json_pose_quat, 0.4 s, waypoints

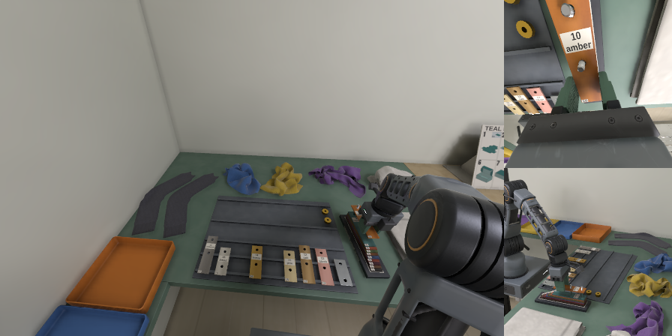R 458 -172 93, 9 1 -100, 10 -100 0, 35. Base. Camera 27 176 628, 80 9 -60, 11 -99 0
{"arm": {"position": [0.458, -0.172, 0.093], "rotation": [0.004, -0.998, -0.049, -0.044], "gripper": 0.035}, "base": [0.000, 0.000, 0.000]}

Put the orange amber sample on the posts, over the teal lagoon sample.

{"arm": {"position": [0.457, -0.171, 0.092], "rotation": [0.003, -0.998, -0.045, -0.037], "gripper": 0.029}}
